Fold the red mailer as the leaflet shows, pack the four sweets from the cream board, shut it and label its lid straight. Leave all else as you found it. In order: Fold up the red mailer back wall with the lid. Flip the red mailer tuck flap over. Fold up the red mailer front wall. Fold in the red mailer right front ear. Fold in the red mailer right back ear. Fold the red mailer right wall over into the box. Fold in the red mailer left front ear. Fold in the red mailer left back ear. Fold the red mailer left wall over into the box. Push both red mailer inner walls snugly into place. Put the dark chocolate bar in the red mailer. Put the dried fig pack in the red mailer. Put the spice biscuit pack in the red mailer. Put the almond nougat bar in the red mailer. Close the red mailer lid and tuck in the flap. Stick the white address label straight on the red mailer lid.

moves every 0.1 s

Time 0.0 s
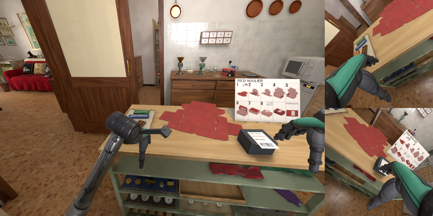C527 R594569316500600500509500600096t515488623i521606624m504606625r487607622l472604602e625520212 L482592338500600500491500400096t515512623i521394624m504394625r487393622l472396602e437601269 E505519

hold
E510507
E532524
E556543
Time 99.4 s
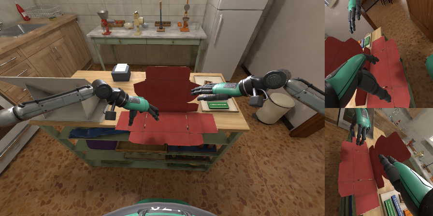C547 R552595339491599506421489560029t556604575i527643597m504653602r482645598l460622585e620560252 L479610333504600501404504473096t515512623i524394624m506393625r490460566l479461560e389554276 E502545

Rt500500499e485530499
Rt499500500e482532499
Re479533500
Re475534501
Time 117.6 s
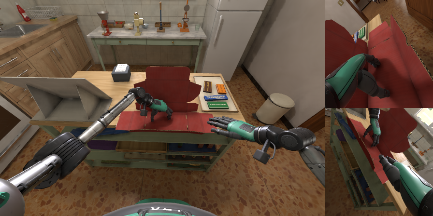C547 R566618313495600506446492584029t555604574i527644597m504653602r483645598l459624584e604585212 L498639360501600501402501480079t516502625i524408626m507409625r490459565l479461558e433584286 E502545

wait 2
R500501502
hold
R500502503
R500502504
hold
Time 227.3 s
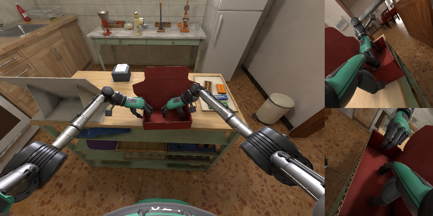C547 R515639363499600500402499519080t516499624i523595626m506593624r490541565l479539559e569578286 L477632358533595501406533493030t515476624i524431625m507431625r490460566l479461560e419585280 E502545

L499508501
L499511501
R503516497 L499513501
L498516501
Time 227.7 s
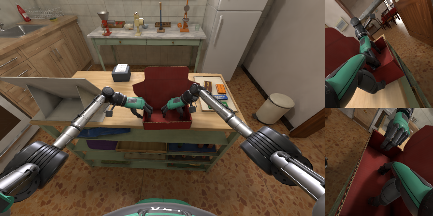C547 R515639364499600500402499519080t515499624i523595626m506593624r490541565l479539559e568578287 L477632359533594503406533494030t515476624i524431625m507431625r490458563l479461560e420585280 E502545

L498518501r501501501
L497520500
R503517498 L497520500
L496521500r500502503
Lr500502504
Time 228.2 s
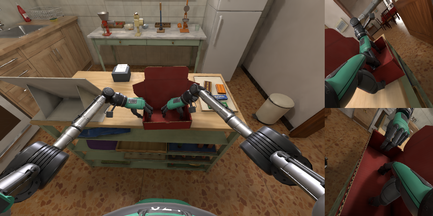C547 R514639364500600501402499519080t515500624i523596626m506594624r490541565l479539559e568578287 L477632359533594505406533495030t515476624i524431625m507431625r490458561l479461560e420585281 E502545

Lr500503505
L496521500495500501500
R503518498 Lr500503506
Lr500503506
L497520500496499503500t500497500i500503500m500503500
L498518501499499508500t500496500i500504500m500504500r500502504
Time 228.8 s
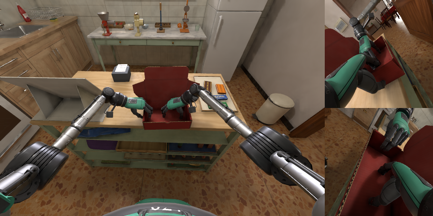C547 R514639364500600501402499519080t515499624i523596626m506593624r490541565l479539559e568578287 L477632360531595506405531495027t515474624i524433625m507432625r490459563l479461560e419585280 E502545

L500516502501499513500i500504500m500504500r500501504
L501513502503499515500t500496500i500504500m500504500
L502510503505498516500i500504500m500504500
L504507503505499515500t500497500i500504500m500504500r500500504
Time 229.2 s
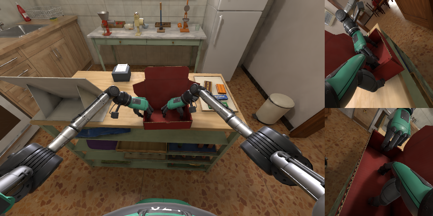C547 R515639364499600500402499519080t515499624i523595626m506593624r490541565l479539559e569578287 L477633360510598516401511495017t515470624i524438625m507438625r490460563l479461560e417585278 E502545

L505504504506499515500t500497500i500504500m500504500
R503517497 L504502504506499516500t500497500i500504500m500504500
L503501504507499515500t500497500i500504500m500505500
L502502502507500511500t499501500i500504500m500505500
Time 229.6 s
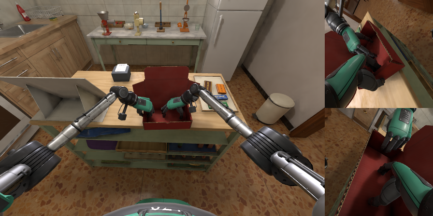C547 R514639363499600500402499519080t515499624i523595626m506593624r490541565l479539559e569578286 L477633361489596526401491493010t516468624i524443625m507443625r490460566l479461560e415583279 E502545

L500503501507501507500i500505500m500505500
R504516497 L499504500507502505500i500505500m500505500
L498505500507502505500t500498500i500503500m500501500
L498506500507502505500t502482495i498507497m499507496r500500498l500500498
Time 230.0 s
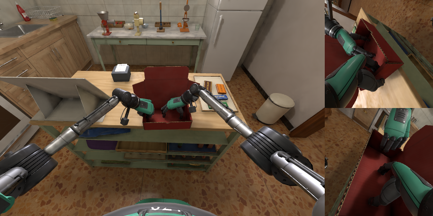C547 R514639363499600500402499519080t515499624i523595626m506593624r490541565l479539559e569578286 L477634360483591537401484494007t515468624i524446626m507446626r490460566l479461560e414584277 E502545

L497507500506501505500t504468486i496514492m498514491r500500497
L497508500506501506500t505462480i495519490m498518489r500500497l501500497
L496508500507501506500i496519490r500500497
L496509500507501506500i496520490m499518489r500500497l501499497
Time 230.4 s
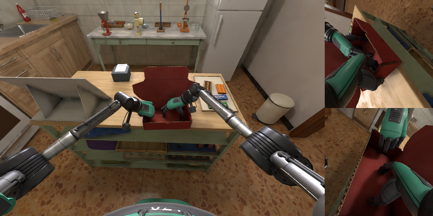C547 R514639363499600500402499519080t515499624i523595626m506593624r490541565l479539559e568578286 L477634360478585547403478494004t515465624i525446625m506447625r490460562l479461557e412585275 E502545

L495510500505501506500t505463480i494519491r500500497
L495509500502501504500r500500497l500500498
L494509501r500499497l500500498
hold
Lr500499498l500499498
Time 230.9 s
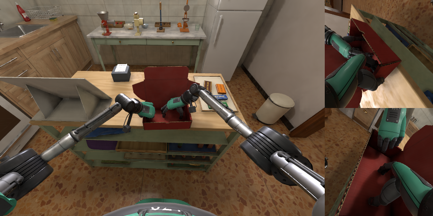C547 R514639363500600500402500519080t515499624i523596626m506594624r490541565l479539559e568578286 L477634361476583551403475494004t515465624i526446625m507447625r490459558l479460553e411585274 E502545

hold
hold
Lr499499499l500499499
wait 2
L494510500r500499499l500500499
L494513500
L494515500
L493517500
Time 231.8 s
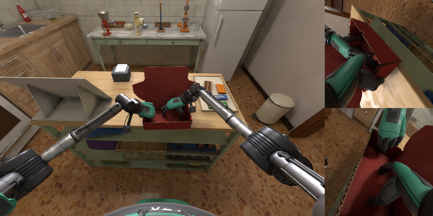C547 R514639364500600500402500519080t515500624i523596626m506594624r490541565l479539559e568578287 L477634361476582551403476494004t515466624i525447625m507447624r490457556l478458551e412585274 E502545

L493518500
hold
R503517498 L493519500
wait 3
L492519500
hold
hold
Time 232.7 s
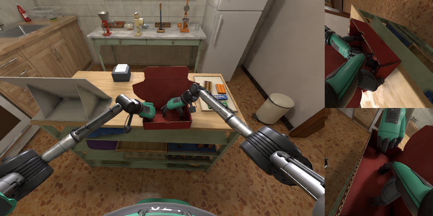C547 R514639364500600500402500519080t515500624i523596626m506594624r490541565l479539559e568578287 L477634361476582552403476494004t515467624i525448624m507448624r490457556l478458551e412585274 E502545

L499502504499500500500
hold
hold
hold
L499504503
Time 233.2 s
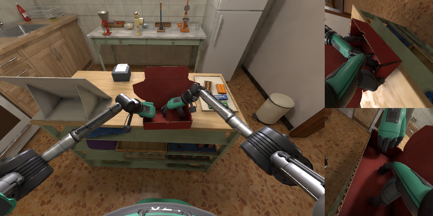C547 R515639363499600500402499519080t515499624i523595626m506593624r490541565l479539559e569578286 L478634361477583551403477494004t516467624i526448624m507448624r490457556l478458551e412585274 E502545

R503517497 L500501502500500500500
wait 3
Lt502473489i495511495m498511494
Lt500493498i499503499m499503499
Lt500501500i501500500m500499500
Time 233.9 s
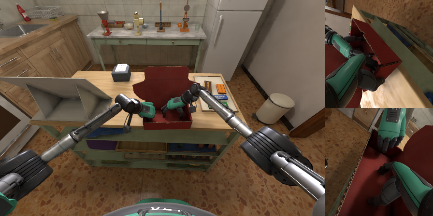C547 R515639363499600500402499519080t516499624i523595626m506593624r490541565l479539559e569578286 L478634361477583551403477494005t516467624i524447625m507448624r490457556l478458551e412585274 E502545

Lt500501500i501499500m501498500
Lt500501500i501498500m501498500
Lt500501500i500497500m500497500
Lt500505499i500491500m500491500r500501502l500501501
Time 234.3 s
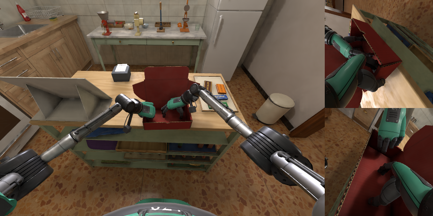C547 R515639363499600500402499519080t516499624i523595626m506593624r490541565l479539559e569578286 L478634361477583552403477494010t516470624i526445625m507446624r490457556l478458551e412585274 E502545

Lt499508500i499486500m500488501r500503503l501503503
Lt499505500i499490500m500490501r500502506l500501504
Lt499500501i498495501m499495501r500501504l501501503
Lm499498500r500500503l500499504
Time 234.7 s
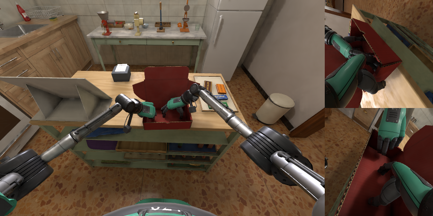C547 R515639363499600500402499519080t516499624i523595626m506593624r490541565l479539559e569578286 L478634361477582552403477494028t515476624i525432625m507434625r490460561l478460555e412585274 E502545

Lr500500502l501501504
L499502502498500500500i500501500r500500502l501501504
R504516497 L495504501496500501500r500500502
L492503500492499499500r500500502
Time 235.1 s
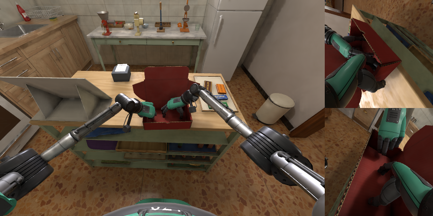C547 R515639363499600500402499519080t516499624i523595626m506593624r490541565l479539559e569578286 L477634360476584549403476494026t515474625i524433626m506433625r490460564l479461559e412585274 E502545

L492499500485498492500r500500502
L492496502480498487500r500500502
L492494503477497484500
L494494502476497483500r500500502
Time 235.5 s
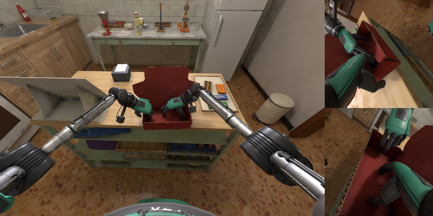C547 R515639363499600500402499519080t516499624i523595626m506593624r490541565l479539559e569578286 L475633359490596526401490496026t515474625i524433626m506433625r490460566l479461560e413583278 E502545

L495494502477498483500
L497497502481498483500
L499504502489499485500r500500499
L500509501496500488500
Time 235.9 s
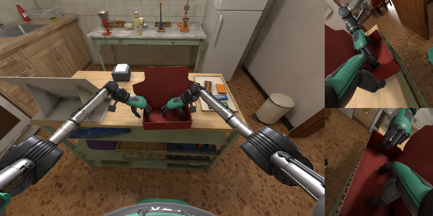C547 R515639363499600500402499519080t516499624i523595626m506593624r490541565l479539559e569578286 L474631358513599500401513493027t515474625i524433626m506432625r490460567l479461560e417582282 E502545

L501508501499500493500
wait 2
Lr500500501
L499509501
L499512501r500501502
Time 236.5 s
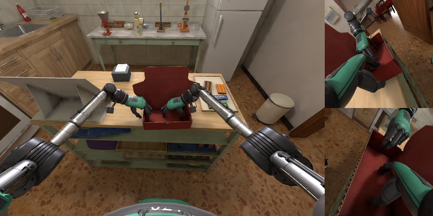C547 R515639363499600500402499519080t515499624i523595626m506593624r490541565l479539559e569578286 L475632358520598500402520494026t515474625i524433626m506433625r490459565l479461560e418583281 E502545

L499514501
L499517500
L498519500
R503517498 L498521500r500500504
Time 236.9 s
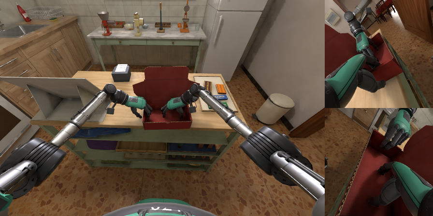C547 R515639364500600500402499519080t515499624i523596626m506594624r490541565l479539559e568578287 L475632359521598502402521494026t515474625i524433626m506433625r490460564l479461559e418583282 E502545

hold
L497522500
Lr500500505
hold
Lr500501506
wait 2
Lt500501500i500498500m500498500r500500507
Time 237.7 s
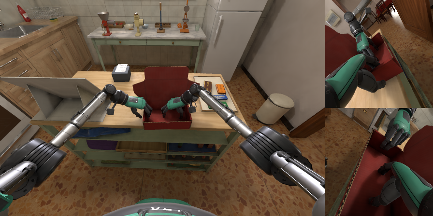C547 R515639364500600501402499519080t515499624i523596626m506594624r490541565l479539559e568578287 L475632359521598504403522494026t515474625i524433626m506433625r490460564l479461559e418583282 E502545

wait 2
R503518498
L498522500
Lr500501507
L498517500
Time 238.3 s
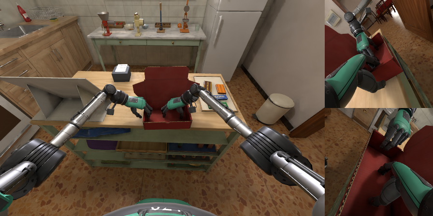C547 R515639364500600501402499519080t514499624i523596626m506593624r490541565l479539559e568578287 L475632359522598504403522494029t515475625i524431626m506431625r490460566l479461560e418583282 E502545

L499511500
L500504501494500500500
L502497501496500497500
L504499501498500494500r500500504
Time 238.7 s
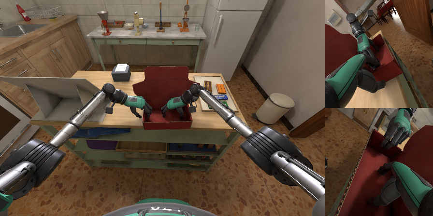C547 R515639363499600500402499519080t516499624i523595626m506593624r490541565l479539559e569578286 L476630358525597501403525493029t515475625i524431626m506431625r490461571l479461560e418583280 E502545

R504517497 L504505502499500491500r500500501
R504516497 L502508502499500493500r500500498
L501507502499500497500r500499497
Lr500500497
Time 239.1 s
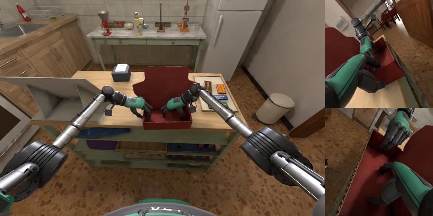C547 R515639363499600500402499519080t515499624i523595626m506593624r490541565l479539559e569578286 L477631358533594501406533493029t515475625i524431626m506431625r490460569l479461560e420584280 E502545

L499506501r500500497
Lr500499497
L499507501r500499497
L499510501r500499498
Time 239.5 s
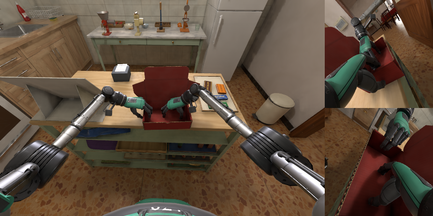C547 R515639363499600500402499519080t515499624i523595626m506593624r490541565l479539559e569578286 L477632358533594501406533493029t515475625i524431626m506431625r490459565l479461560e420584280 E502545

L499512501
L498514501
L498517501r500500501
L497519501
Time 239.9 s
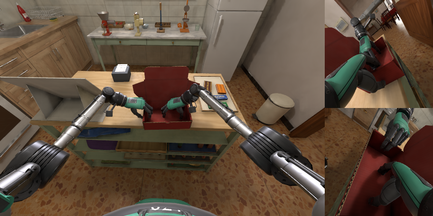C547 R515639364500600500402500519080t515500624i523596626m506594624r490541565l479539559e568578287 L477632359533594503406533494029t515475625i524431626m506431625r490457562l479461559e420585281 E502545

L497520500
R503517498 L497521500r500502503
R503518498 Lr500503504
Lr500503505
Lr501503506
Lr501503506
Lt500497500i500502500m500501500r501504508
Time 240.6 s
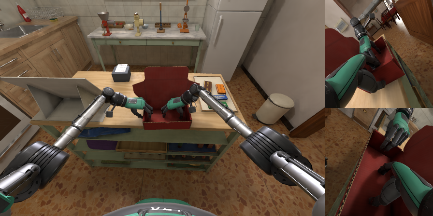C547 R514639364500600501402500519080t515500624i523596626m506594624r490541565l479539559e568578287 L477632359533594504406533495029t515475625i524431626m506431625r490458562l479461559e420585281 E502545

L498519501498499505500t500493500i500506500m500505500r500503505
L499517502501499511500r500502504
L501514502503499515500t500494500i500506500m500505500
L502511503504499516500t500499500i500506500m500505500r500500504
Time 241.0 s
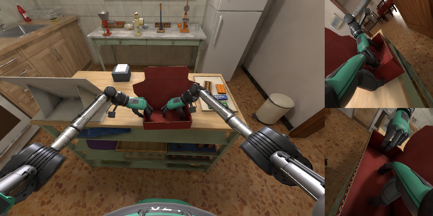C547 R515639364499600500402499519080t515499624i523595626m506593624r490541565l479539559e569578287 L477633360521597511402522495018t515469625i524437626m506436625r490460562l479462559e418585279 E502545

L503508503505499515500i500506500m500505500r500500504
L504505504506499515500t500501499i500506499m500505500
L504502504506499515500i500506500m500505500
R504517497 L504500504507499515500i500506500m500505500
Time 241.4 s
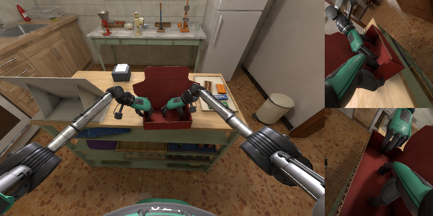C547 R515639363499600500402499519080t515499624i523595626m506593624r490541565l479539559e569578286 L477633360502598520400503495011t515469624i524444625m506441625r490460564l479461560e416584278 E502545

L502501503507500513500i499505500m500505500
L500502502507501509500i499501499m500505500
L499504501507501506500t501490498i498507498m500504498r500500499
L498505500507501505500t502475491i496514494m499510493r500500497l500499498
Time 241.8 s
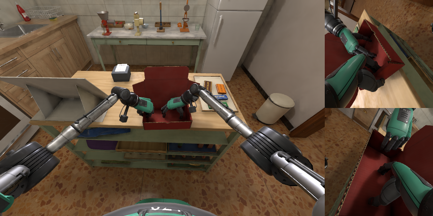C547 R515639363499600500402499519080t515499624i523595626m506593624r490541565l479539559e569578286 L477633361486594532401487494007t515468624i524446626m507446626r490460566l479461560e415584278 E502545

L497506500507501505500t504463482i495521490m498517489l501500497
L497507500507502506500t505463481i494523488m498517489r500500497l501500497
L497508501507502506500r500500497l501499497
L496509501506501506500r500500497l501500497
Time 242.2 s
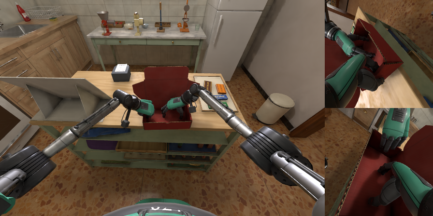C547 R514639363499600500402499519080t515499624i523596626m506593624r490541565l479539559e568578286 L477633361481589541402482495004t515466624i524447626m506447624r490460562l479461556e413584276 E502545

L495510500506501506500i494522489r500500497l500500498
L494511500506501506500m498515491r500500497l500500498
L493511500504501505500
L493511501
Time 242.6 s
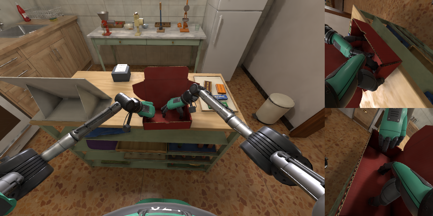C547 R514639363500600500402500519080t515500624i523596626m506594624r490541565l479539559e568578286 L477633361477583550403476494004t515467624i524447626m507448624r491460558l479461553e411585274 E502545

L493511501500500503500r499499498l500499499
hold
hold
Lt505463480r500499499l500499499
hold
hold
Lr500498499
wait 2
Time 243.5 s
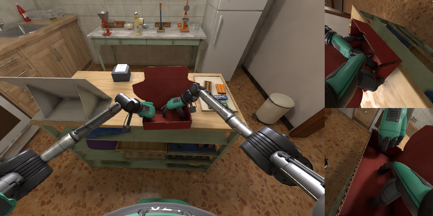C547 R514639363500600500402500519080t515500624i523596626m506594624r490541565l479539559e568578286 L477633361477583551403476494004t515467624i524447626m508448624r490457556l478459551e411585274 E502545

L493512501
L493514501
L493516501
L492518501
L492518501
